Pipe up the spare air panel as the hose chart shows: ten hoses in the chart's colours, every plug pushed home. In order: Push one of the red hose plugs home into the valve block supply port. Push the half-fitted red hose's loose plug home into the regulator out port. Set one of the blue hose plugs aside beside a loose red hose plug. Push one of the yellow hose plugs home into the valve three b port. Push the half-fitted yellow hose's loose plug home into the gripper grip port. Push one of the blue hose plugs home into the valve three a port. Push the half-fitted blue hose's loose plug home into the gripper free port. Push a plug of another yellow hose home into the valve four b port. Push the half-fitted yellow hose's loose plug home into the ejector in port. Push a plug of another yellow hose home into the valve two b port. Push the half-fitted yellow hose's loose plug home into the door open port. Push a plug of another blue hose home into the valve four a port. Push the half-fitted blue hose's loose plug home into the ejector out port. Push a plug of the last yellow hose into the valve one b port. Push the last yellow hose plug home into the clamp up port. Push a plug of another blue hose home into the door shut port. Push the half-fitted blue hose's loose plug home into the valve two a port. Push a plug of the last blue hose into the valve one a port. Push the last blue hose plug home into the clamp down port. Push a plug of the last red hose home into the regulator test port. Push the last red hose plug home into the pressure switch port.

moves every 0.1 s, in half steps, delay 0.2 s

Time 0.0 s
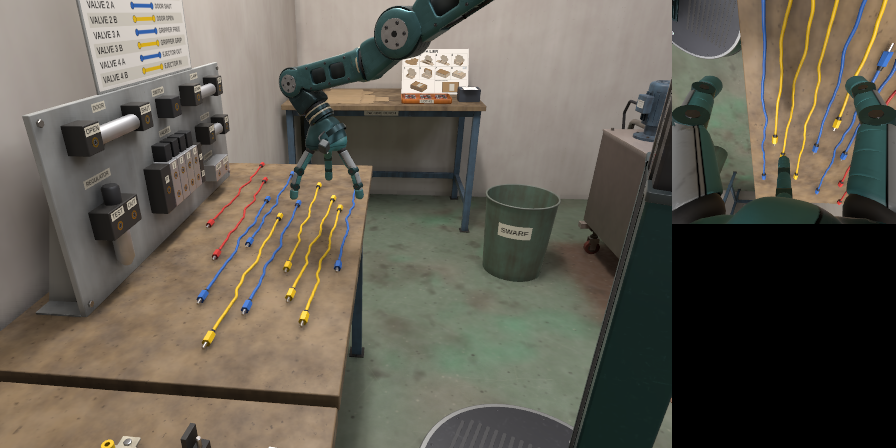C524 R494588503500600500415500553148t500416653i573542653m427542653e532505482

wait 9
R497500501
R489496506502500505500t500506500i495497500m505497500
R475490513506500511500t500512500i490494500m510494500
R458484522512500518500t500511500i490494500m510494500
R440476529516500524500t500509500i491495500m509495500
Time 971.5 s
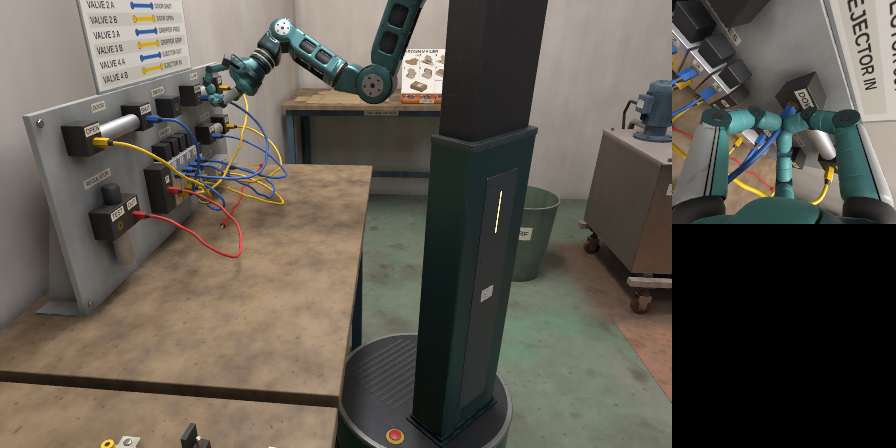C524 R419544551413547511487456589006t500487636i507504633m489506636e524536543

R468498504t500504499i499499501m505497498
R467500506
R472502506
R476500505m505497499
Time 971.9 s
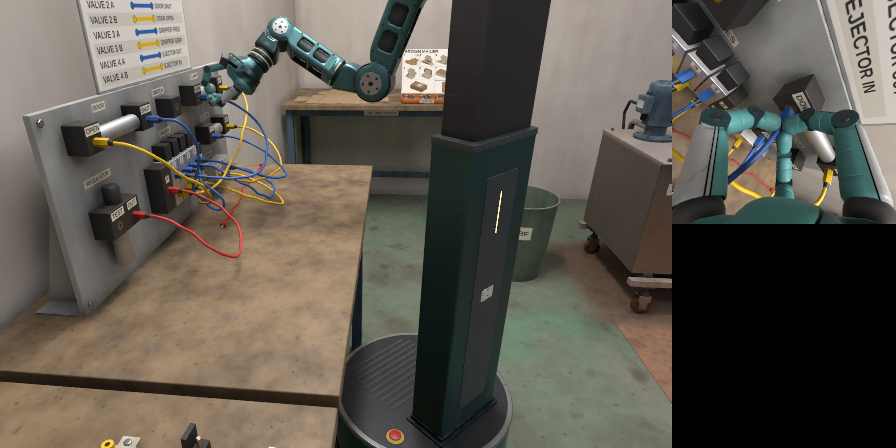C524 R418543551413547511487456589006t500487635i506504633m488507635e522535543

R476498505
hold
R476496505
R476494505
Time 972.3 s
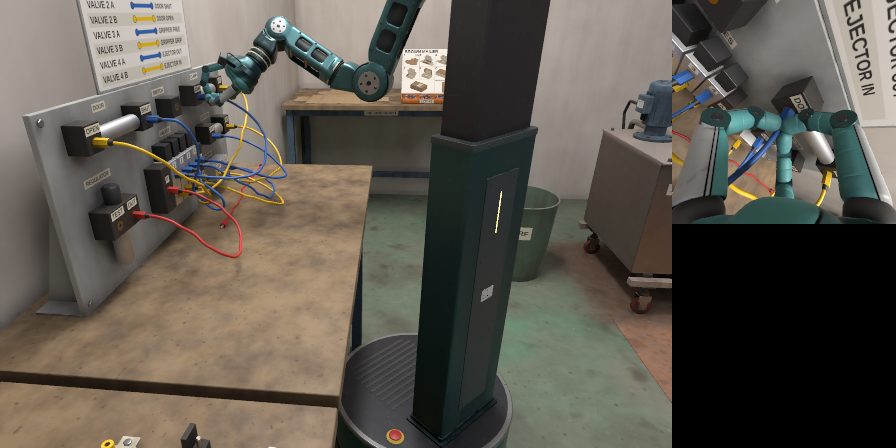C524 R417543551413548510486456589005t500487635i505503633m488507635e522535543

hold
R479492504
R486494503
R495496502
R495496502
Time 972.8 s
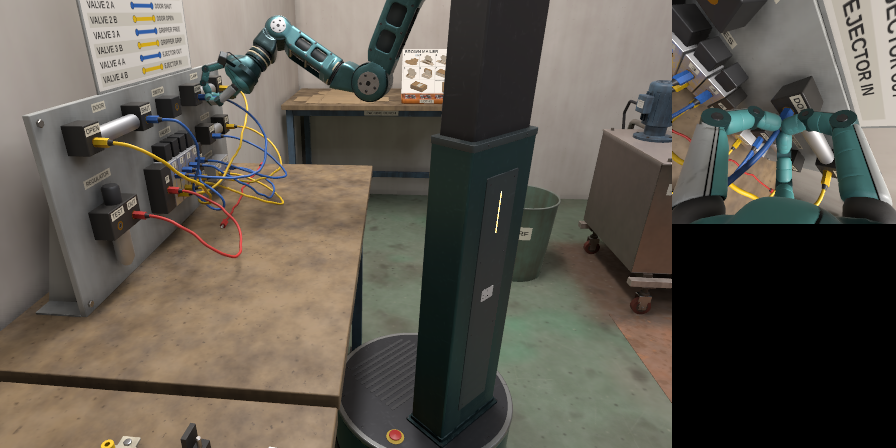C524 R417543551413548510486456589005t500487635i505503633m488507635e522535543

Rt500503499i501501501m504498498
Rt500502499i502501501m503498498
Ri502501502m502499499
Rt500501499i501501501
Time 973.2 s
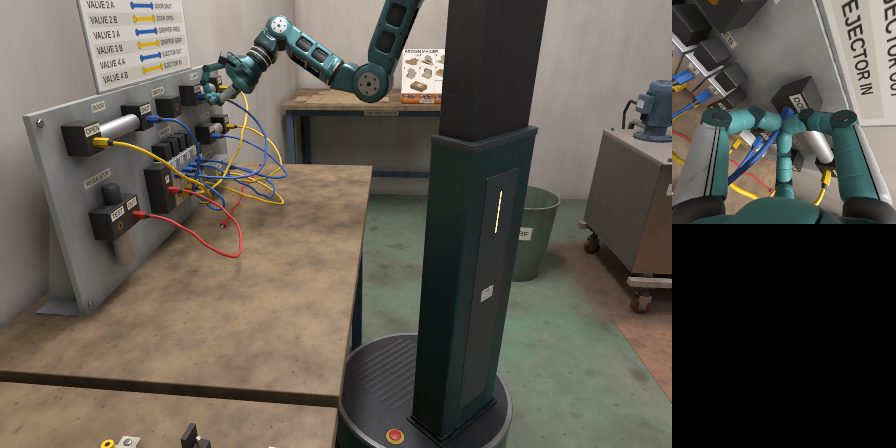C524 R418543551413548511487456589005t500488636i506503634m488507636e523535543

R497498503t500501500i500500501m501500500
R499498502t500499500i500500499m499500500
R502498501t500499500i501500500m499501500
R506500500t500498500i502501500m498501500
R511502500t500497500i503502500m497502500
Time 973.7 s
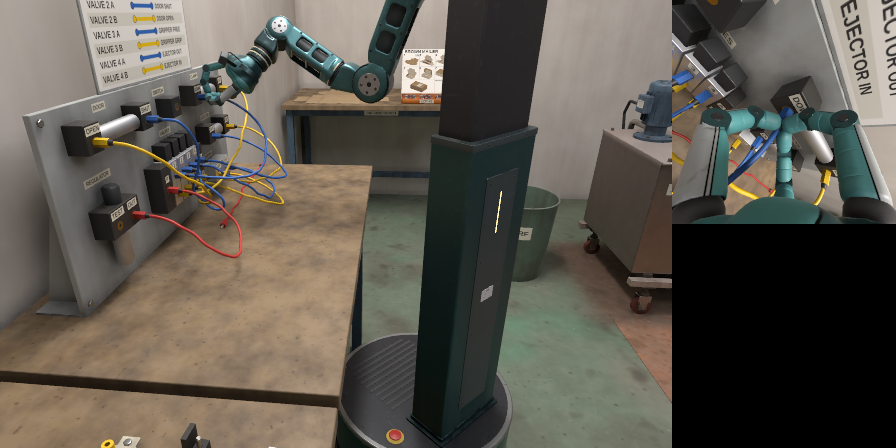C524 R418543551413547511487456589006t500487636i506504634m488507636e523535543

R513498499t500492500i510506501m493504500
R514494497t500491500i512507502m492505500
R517488496i511506502m494503500
R526476496
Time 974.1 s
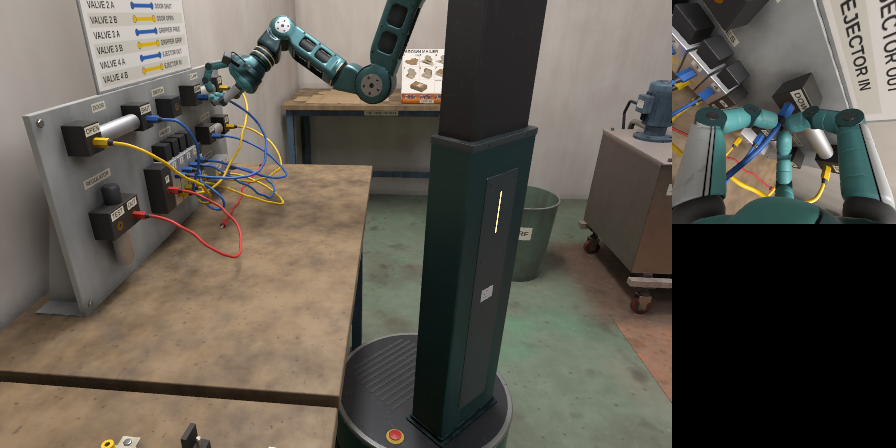C524 R420542551412547511487456589018t500481636i512507634m483510636e525536543

R535468499500502500500i503502501
R540466519501512498500t500499500
R541472541502522496500
R541480554502528496500
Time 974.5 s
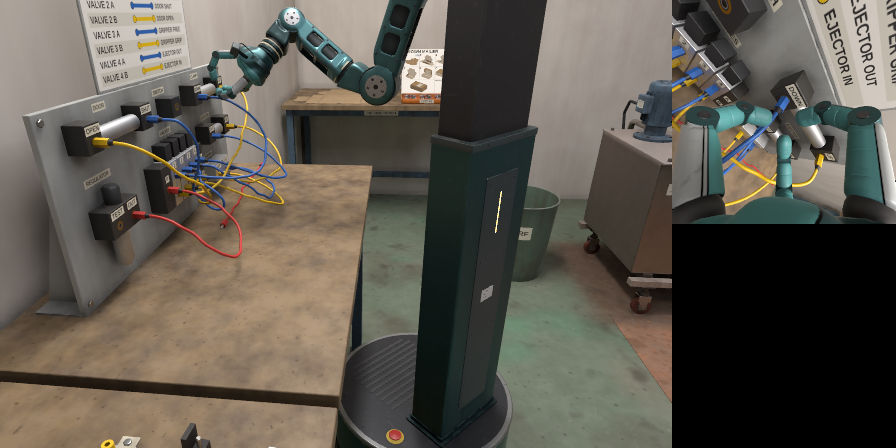C524 R426537551413547512488456589031t500476636i520512636m479512636e527536542

R538486559501532498500
R537488561501534498500
R539490562501536498500
R540490560501536498500
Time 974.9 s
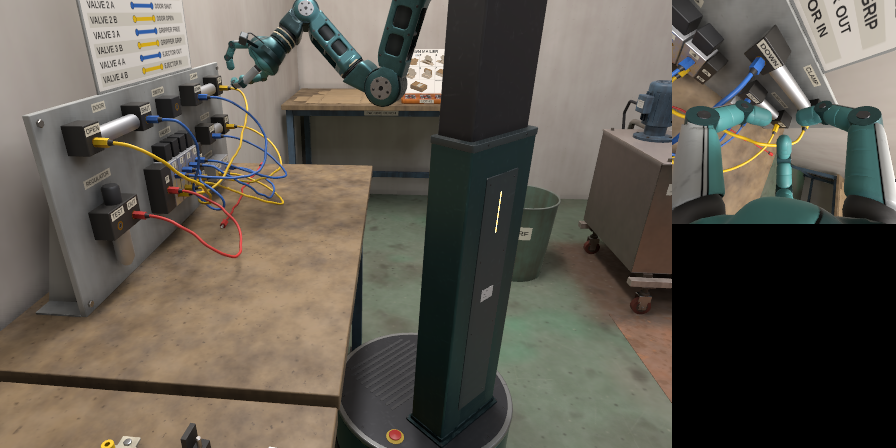C524 R435533564418549531507455589032t500476636i521512636m479512636e531537542

R539490557500536500500
R536492558498534499500
R535496558498534499500
R528500557496534498500
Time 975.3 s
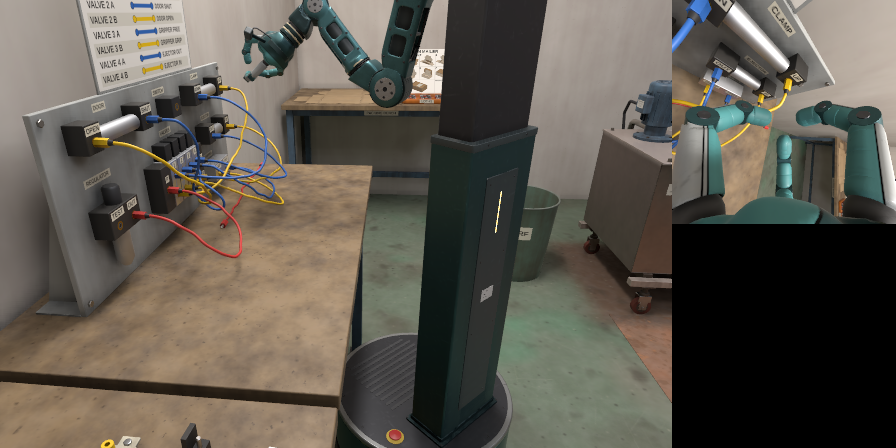C524 R444531578430550551530455584032t500476636i521512636m479512636e534538542

R523504555494534500500
R515508558492534499500
R508512560491532496500
R500514558489530495500
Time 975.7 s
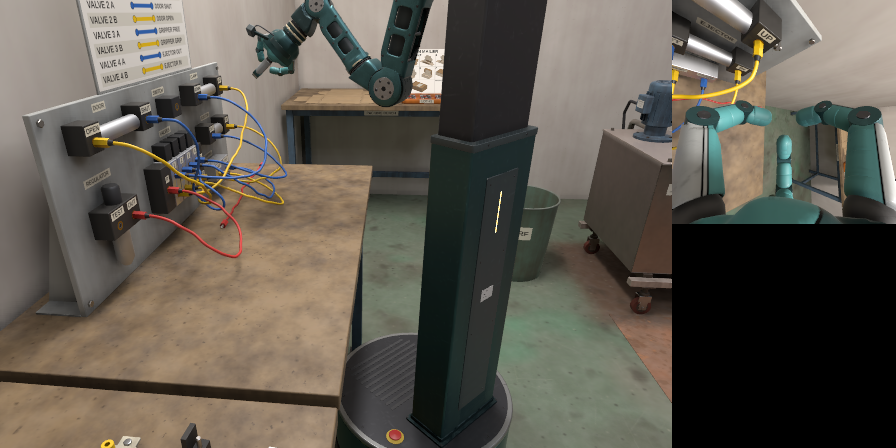C524 R450531591445553565550459576032t500476636i521512636m479512636e534538543

R495518559489530495500
R492520562489530495500
R489520563489530495500
R486522566491530496500
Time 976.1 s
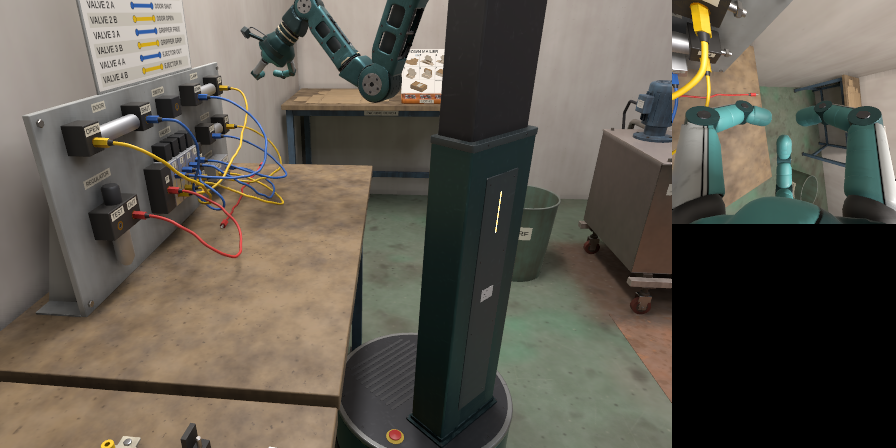C524 R450535604463560571565462566032t500476636i521512636m479512636e527536548

R481524566491530496500
R480526570489530495500
R477526571488528497500
R479526567490528498500
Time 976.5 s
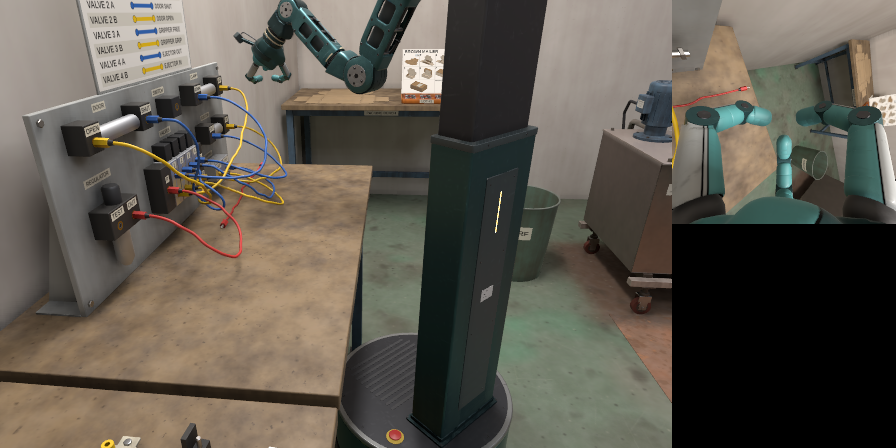C524 R447540619482567572578465552032t500476636i521512636m479512636e519532554

R484524560490526498500
R488518549492522499500
R493514538494516500500
R494510526496512500500
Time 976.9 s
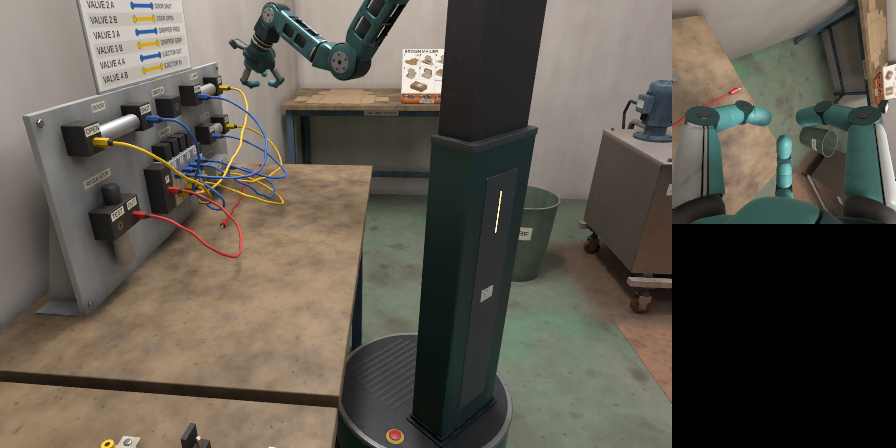C524 R443546633499573568586466537032t500476636i521512636m479512636e509524563

R498504516498508499500
R500502506
R499500502
hold
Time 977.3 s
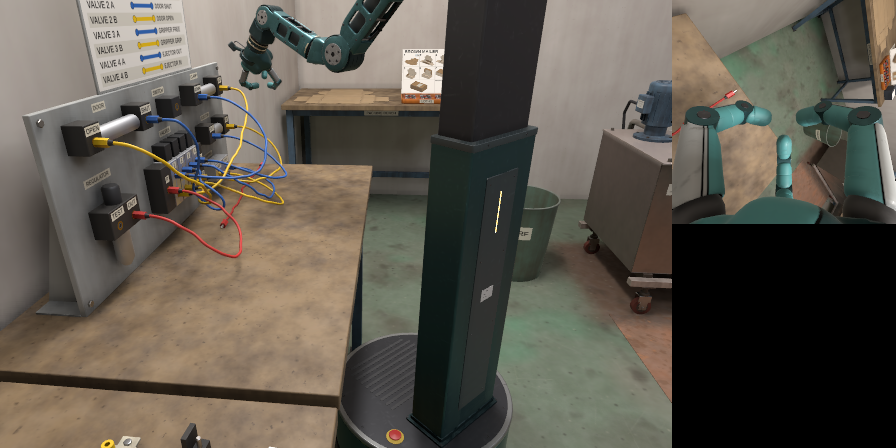C524 R443548638505575566589466531032t500476636i521512636m479512636e505520567

hold
R500502500
R500510500e500510500
R500518500e500520500
R501528498e500530500
R500536500e500536500
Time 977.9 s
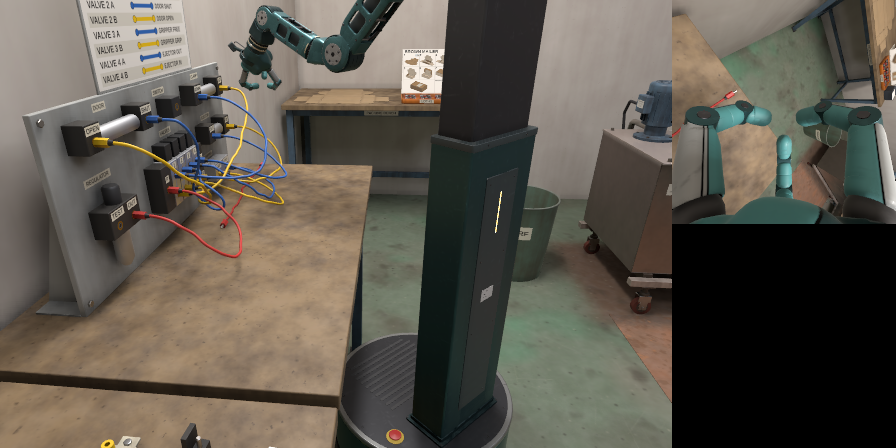C524 R442549638505575566589466531032t500476636i521512636m479512636e505521568

R500546500e500542500
R500550500e503544499
R500550500e503544499
R500542500e500542500
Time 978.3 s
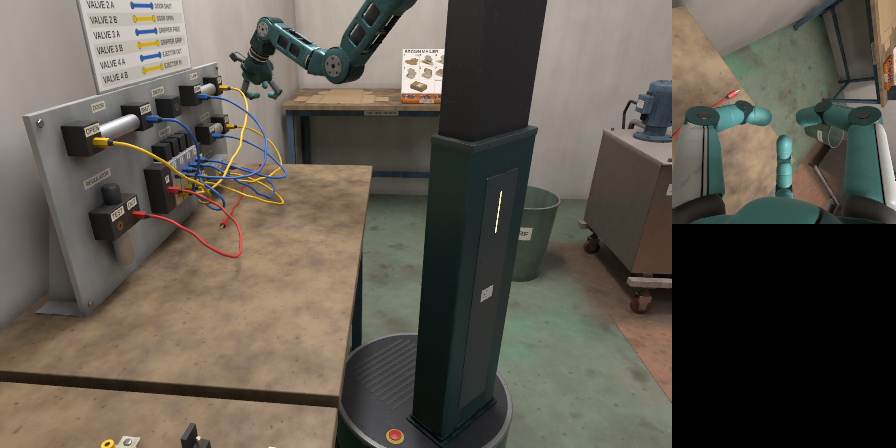C524 R442557638505575566589466531032t500476636i521512636m479512636e505528567

R500538500e500542500
R500540500e500540500
R500542500e500540500
R500540500e500540500
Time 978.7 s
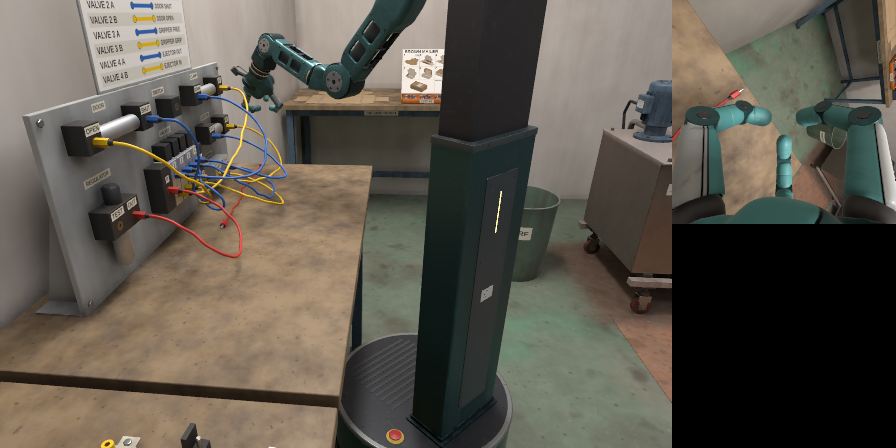C524 R443567638505575566589466531032t500476636i521512636m479512636e506538567

R500540500e500540500
R500538500e500540500
R500542500e500540500
R500540500e500540500
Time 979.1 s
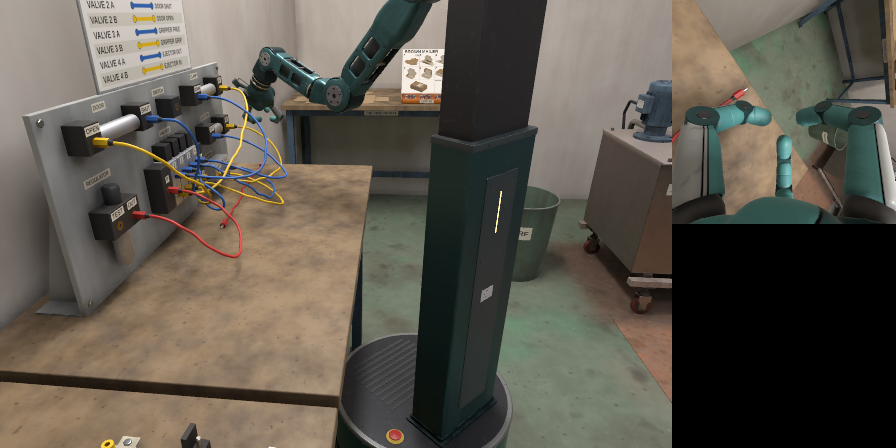C524 R442576638505575566589466531032t500476636i521512636m479512636e506546567

R500536500e499540502
R500538500e499542502
R500544500e500542500
R500540500e500540500
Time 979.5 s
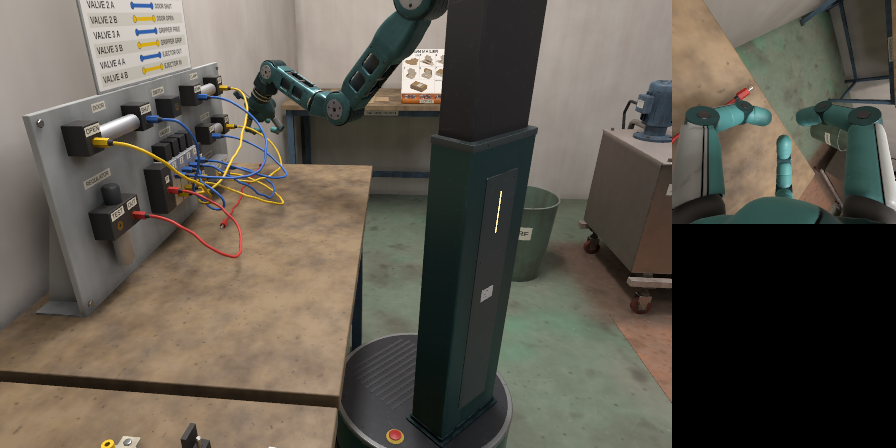C524 R442585638505575566589466531032t500476636i521512636m479512636e506555567

R500540500e500540500
R500538500e500540500
R500538500e500540500
R500540500e500540500
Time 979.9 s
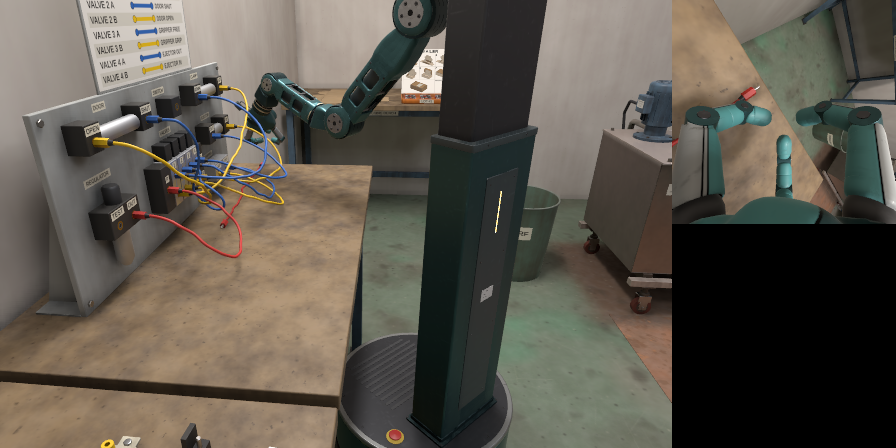C524 R442594638505575566589466531032t500476636i521512636m479512636e506564567

R500540500e500540500
R502538501e500540500
R500532500e499538502
R500522500e497532503
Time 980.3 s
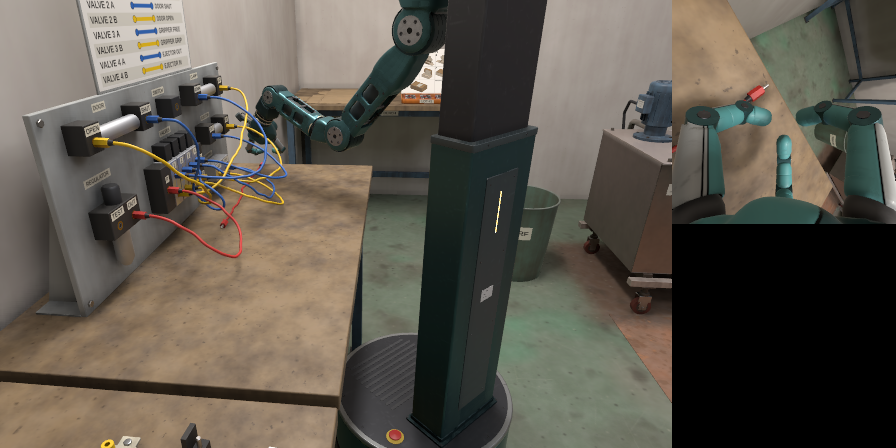C524 R442603638505575566589466531032t500476636i521512636m479512636e506573567

R500512500e499518502
hold
hold
R491502501
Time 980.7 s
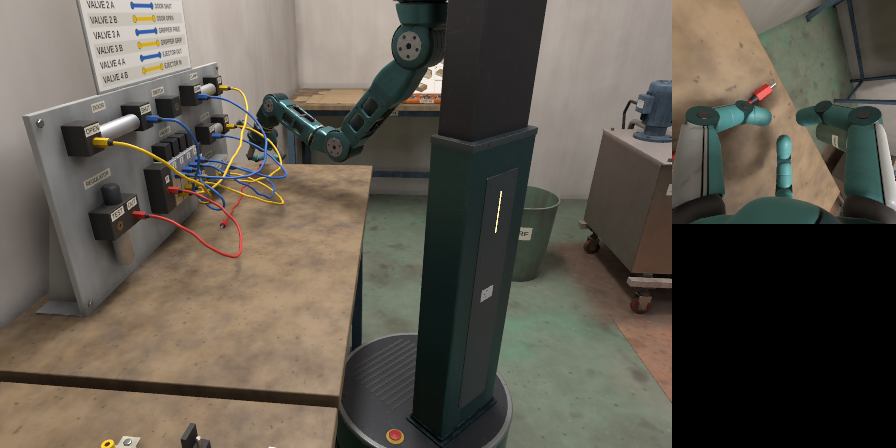C524 R442608638505575566589466531032t500476636i521512636m479512636e505580568

R481504505500502500500
R470506509499506502500
R462510512499506502500
R470520514500504500500
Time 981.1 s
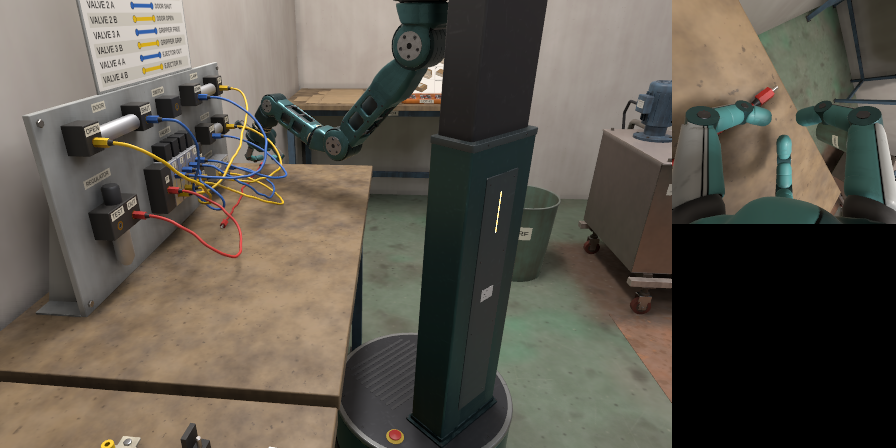C524 R441608639506575566589466530032t500476636i521512636m479512636e504578568

R483528515
R493530512
R500528506
R501522503
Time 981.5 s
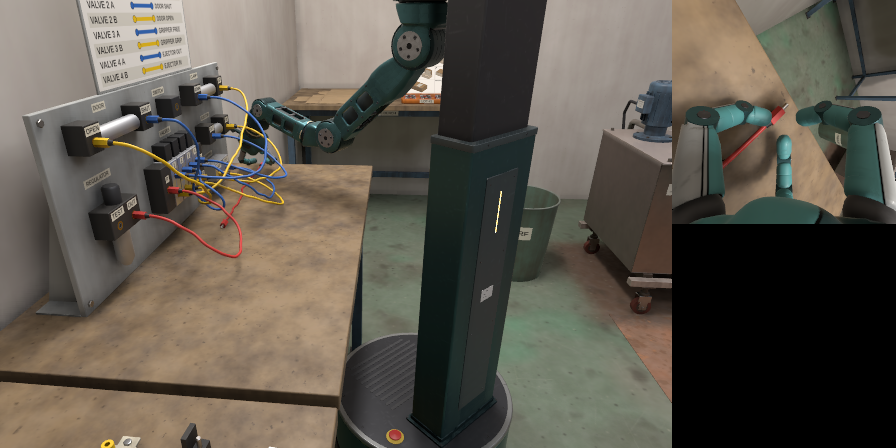C524 R434612641508575566590466527032t500476636i521512636m479512636e499573570

R499514502
R502510501
hold
Rm500500501
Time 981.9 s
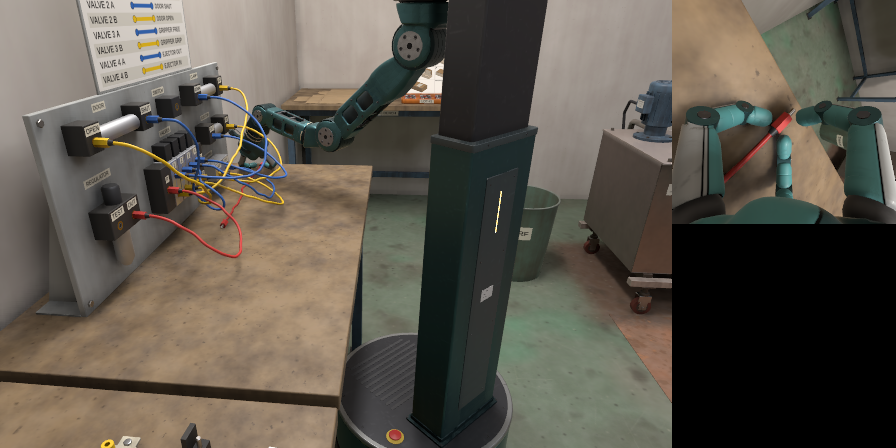C524 R434616642507575566590467527031t500476636i521512636m479512636e499573571

hold
Rt500503501i498499500m502499501
Rt500508500i493496500m506496500
Rt500506500i495497500
Rt500503498i495497497m505497497
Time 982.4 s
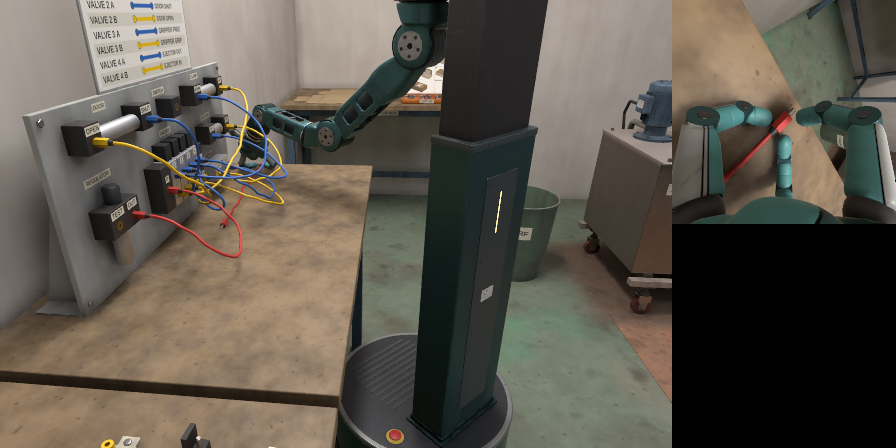C524 R434616642507575566590467527031t500476636i520512636m479512636e499573571

R499508502t500505497i492495494m508495495
Rt500507496i489494493m510494493
Ri492495495m509495495
Rt500508496i495497498m509495495
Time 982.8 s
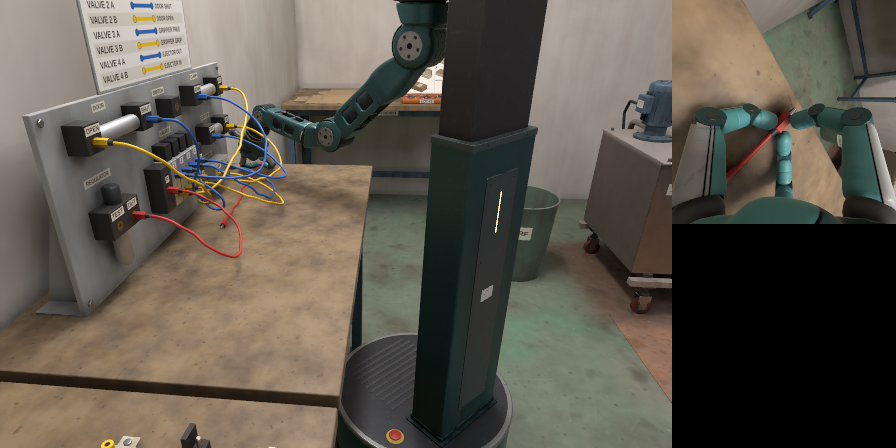C524 R434616643507575566590467528016t500483635i513508634m486508634e499573571

hold
hold
hold
hold
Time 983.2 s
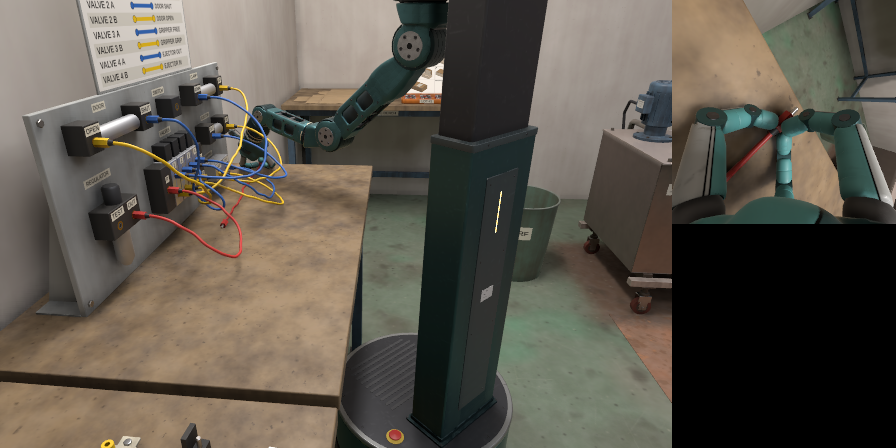C524 R434616643507575566590467528009t500484636i505503630m487508635e499573571

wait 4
R502498501
R502492501
R500480500t500507495i501501501m507495495
R500470500t500504497i505502504m504497498
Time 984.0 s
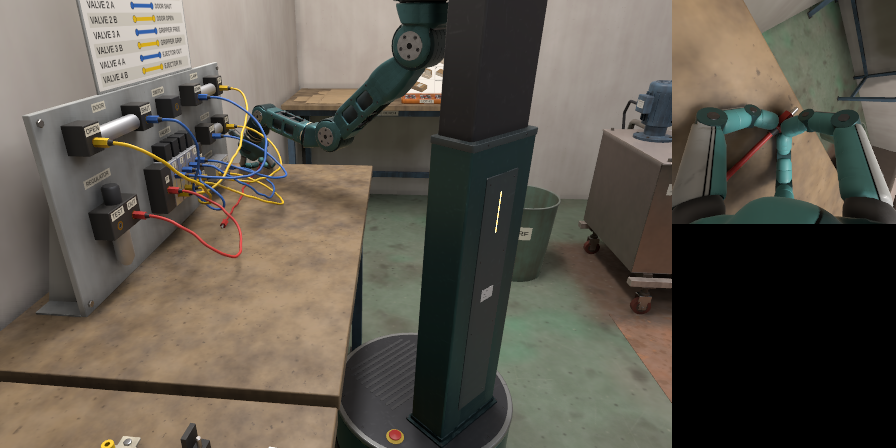C524 R434616643508575566590467528008t500484636i505503630m487508635e499573571

R500470500t500503497i506503504m503498498
R500476500i504502503
R500486500t500503498
hold
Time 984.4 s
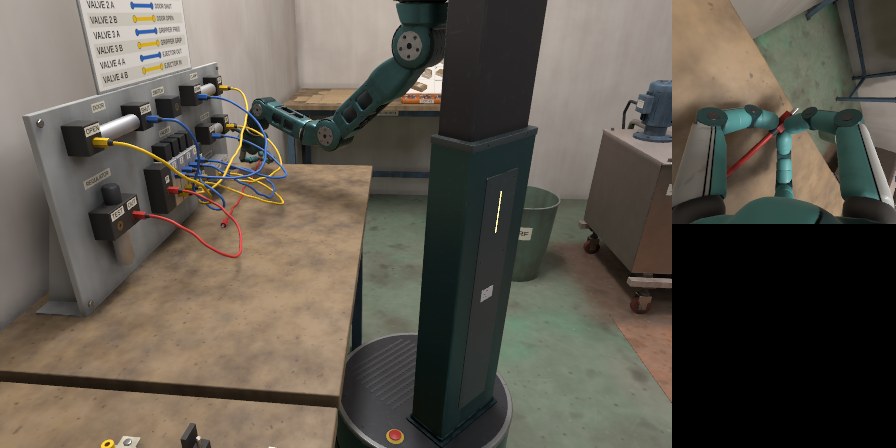C524 R434611643507575566590467528012t500484635i509505633m486508636e499573571

hold
hold
R501496503
R503492503
R504488506502498501500
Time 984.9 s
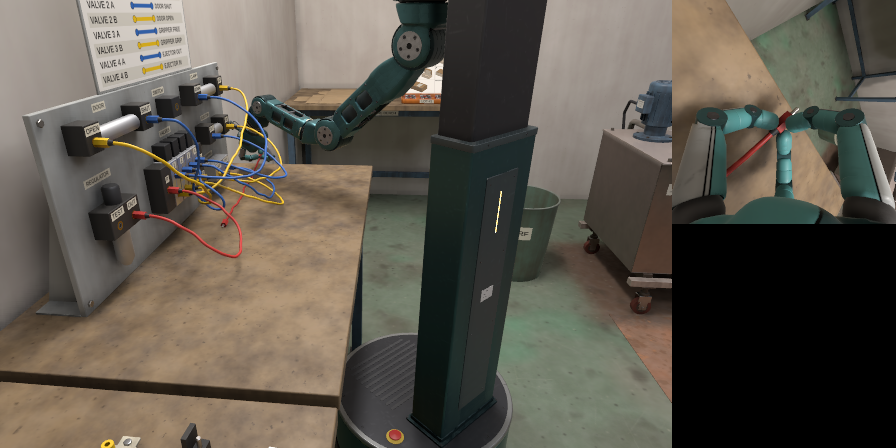C524 R434609643507575566590467527012t500484635i510506633m486508636e498573571

R506484507504494502500
R511478509505488504500
R516474513507482505500
R521470517511478505500
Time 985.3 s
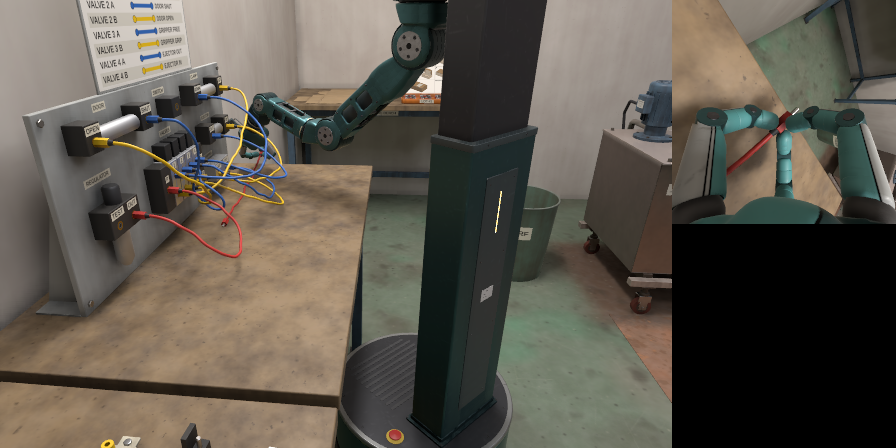C524 R435607644506574567590467529012t500484635i510506633m486508636e499573572

R522468516513478505500i499499499m505497496
R523468512513478505500m504497497
R521466511515476506500t500504497m505496496
R523464507517476507500t500503498i500500501m504497497
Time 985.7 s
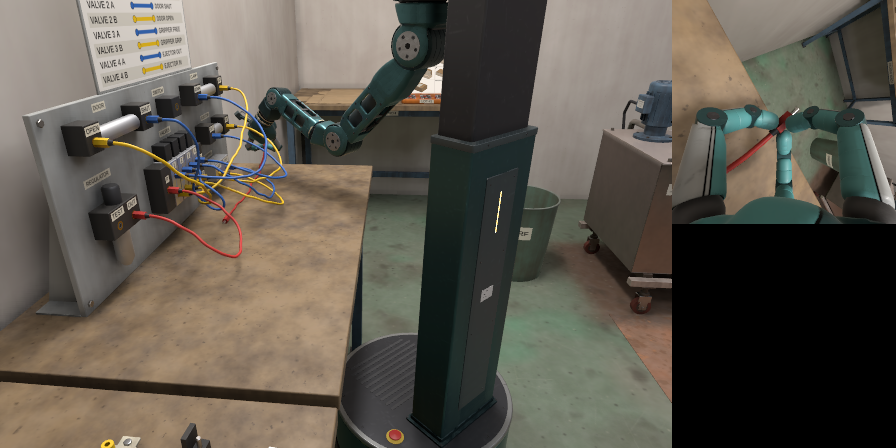C524 R439600647492569572586468540012t500484635i510506633m486508636e506577572

R524462504518476508500i501501501m504497497
R525458502521478507500m504497497
R525454502521478507500t500504497i500500501m505497496
R525448502521478507500t500503498i501500501m504497497
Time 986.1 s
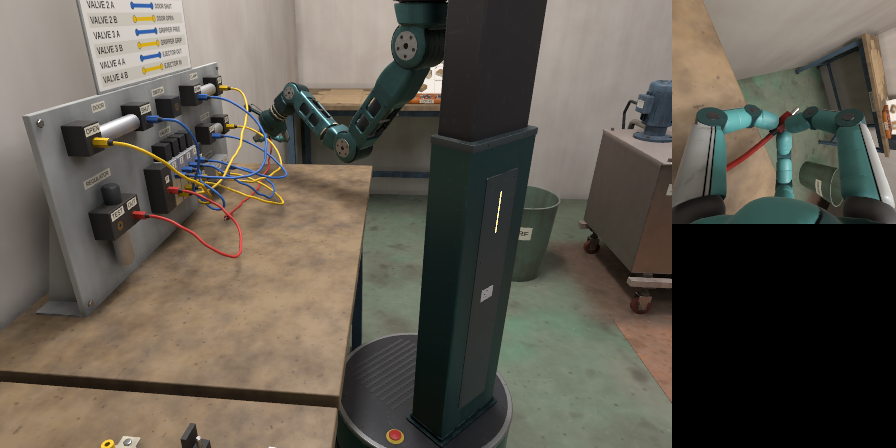C524 R443592649475559577579467551012t500484635i509505633m486508636e513582571

R527442503522480505500m504497497
R528438501522480505500t500504497i499500499m505496496
R530436502524480506500t500505497i498499499m506496496
R532432502524482504500t500506496i497498498m507495494
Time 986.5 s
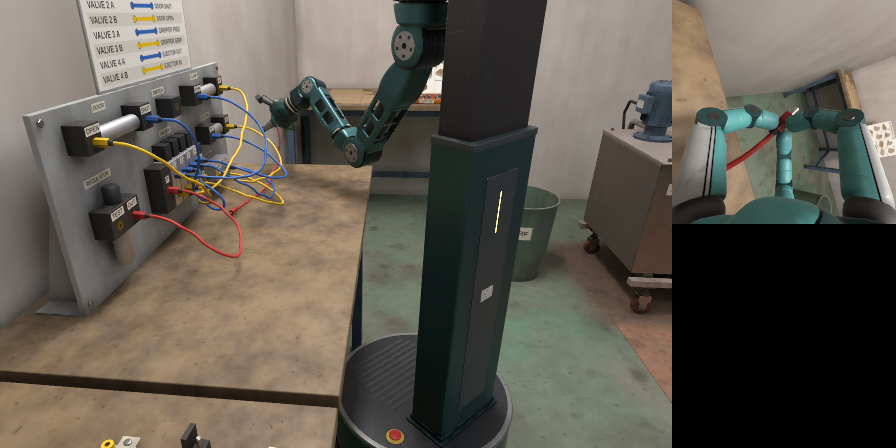C524 R448580649459544580572462558012t500484635i510506634m486508636e519585571

R532430500525482502500t500505497i498499499m507496495
R533426499525482502500
R535426499525482502500t500506496m508495494
R537426500526484500500t500505497i500500501m507495495
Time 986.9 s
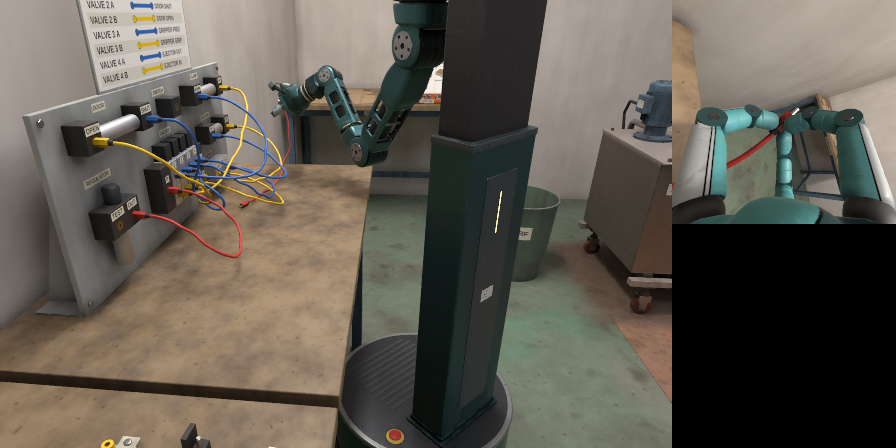C524 R455565649446528580564453560011t500484635i508505633m486508635e524586574

R539426499527486498500
R540430497528486496500t500505496
R538438496526486496500m507495494
R531450498519490495500m507495494
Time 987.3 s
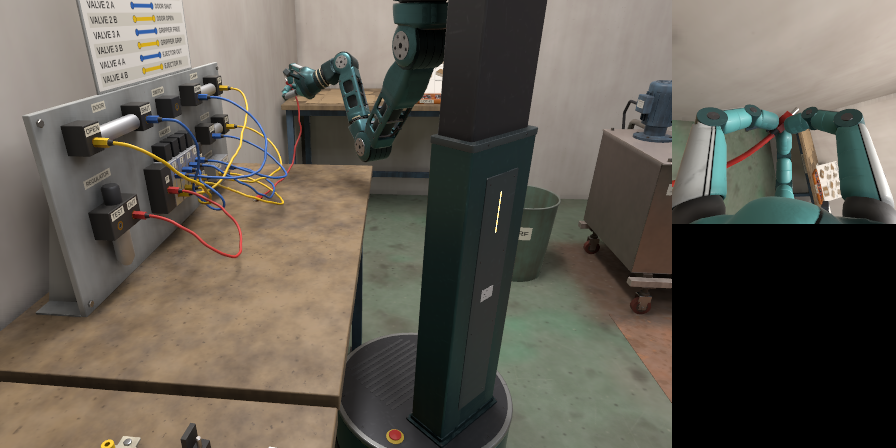C524 R463548649436512576557441557011t500484636i508505633m486508636e527583579

R525460497515494495500
R516472498510496498500
R512484498507496499500
R504492500
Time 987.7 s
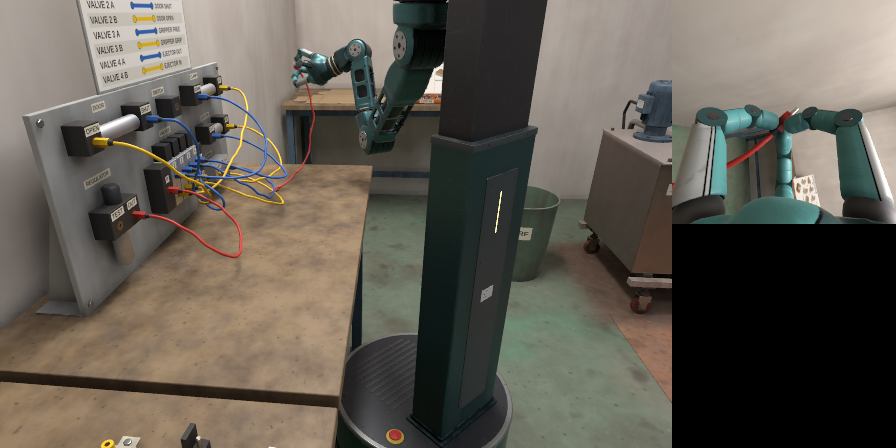C524 R470536648430503572550431551011t500484635i508505633m486508635e530580585

hold
Ri501501501m507495494
Rm507494494
Rm507494494
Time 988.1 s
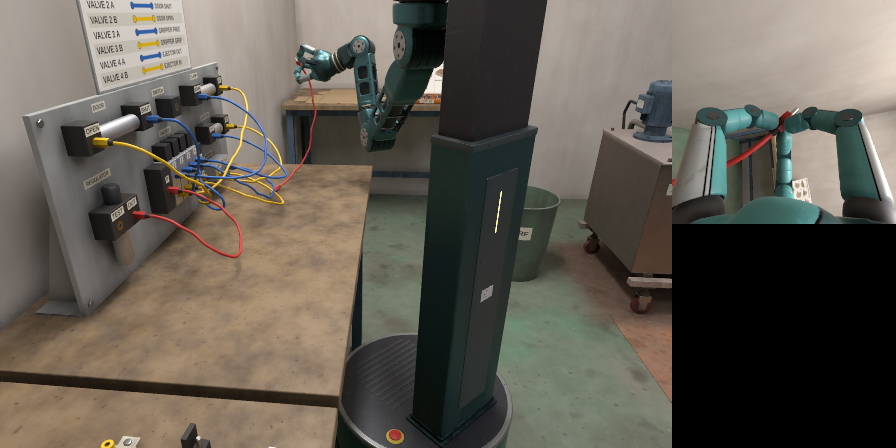C524 R471534648429501571549429550011t500484635i508505633m486508635e531579587

Rm507494494
Rm507494494
Ri500500501m507494494
Rm507494494
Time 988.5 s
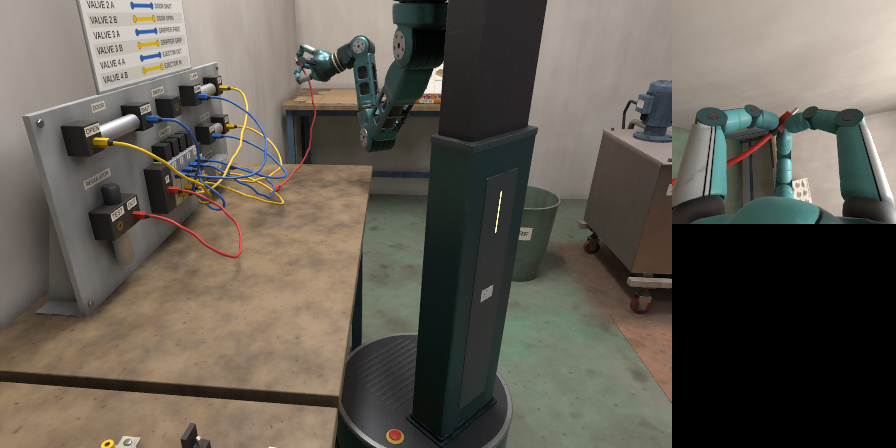C524 R471534648429501571549429550012t500484635i509505633m486508635e531579587

Rm507494494
Rm507494494
Rm507494494
Rm507494494
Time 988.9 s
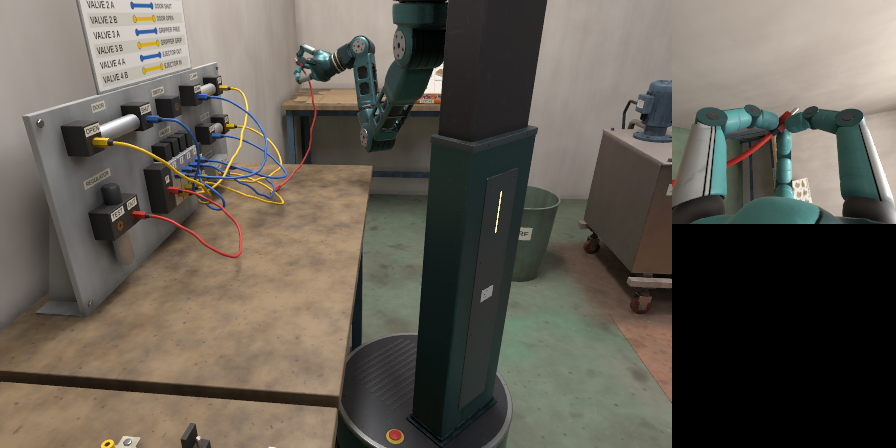C524 R471534648429501571549429550012t500484635i509505634m486508635e531579587

Rm507494494
Rm507494494 B500500500
Rm507494494 B494500500
Rm507494494 B481500500
Rm507494493 B467500505
Rm507494493 B455499513
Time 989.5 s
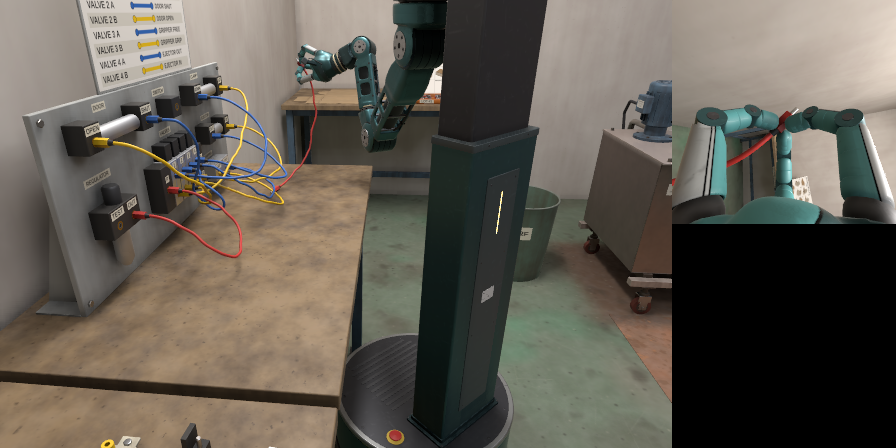C524 R473535648430501572550429550012t500484635i509505634m486508635e532579586

Rm507494493 B446498513
Rm507494494 B442498511
Rm507494494 B443498509
Rm507494494 B448498507
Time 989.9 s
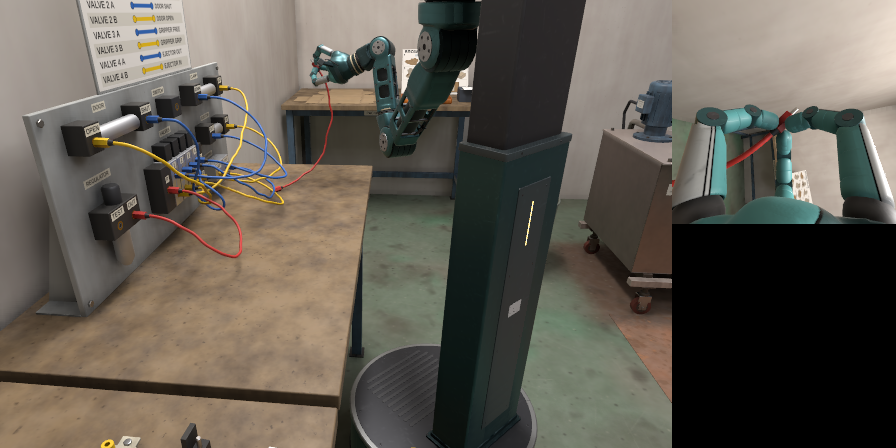C524 R486534631430501572550429549012t500484635i509505634m486508635e543579572

Ri500501501m507494493 B457497506
Rm507494493 B471497505
Rm507494493 B485498501
Rm507494493
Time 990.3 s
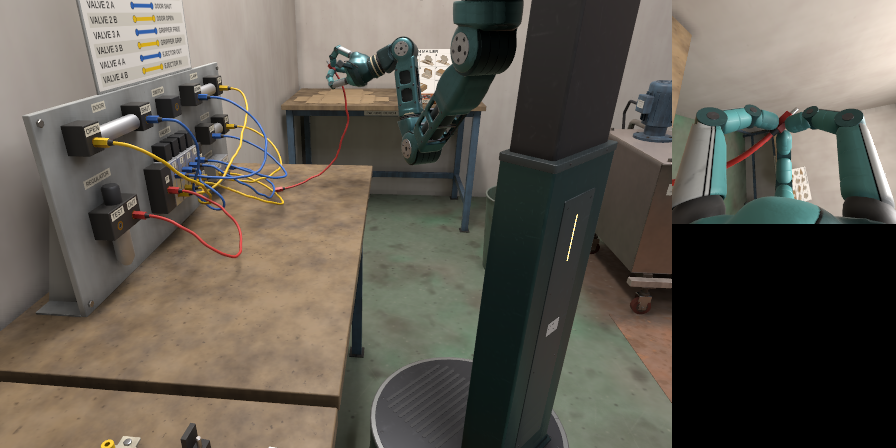C524 R498533613429500571549429550012t500484635i509505634m486508635e556579554

Rm507494494
Rm507494494
Rm507494493
Rm507494493
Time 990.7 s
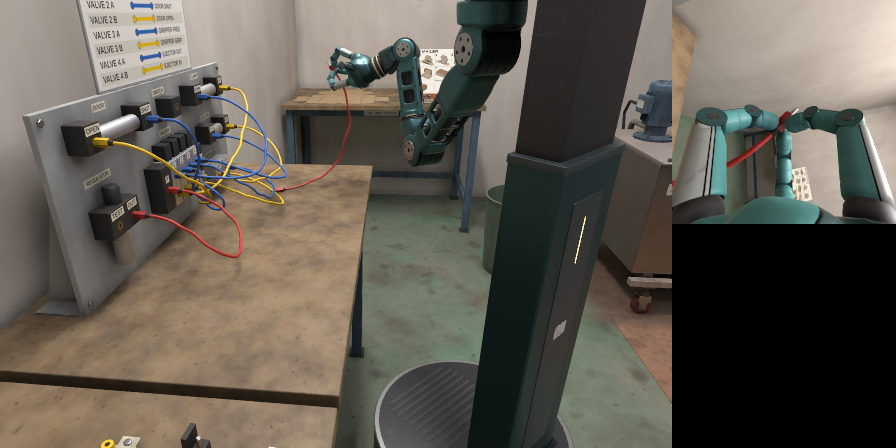C524 R498534612429501571549429550012t500484635i509505634m486508635e558579551

Rm507494493
Rm507494493
Rm507494493
Rm507494493
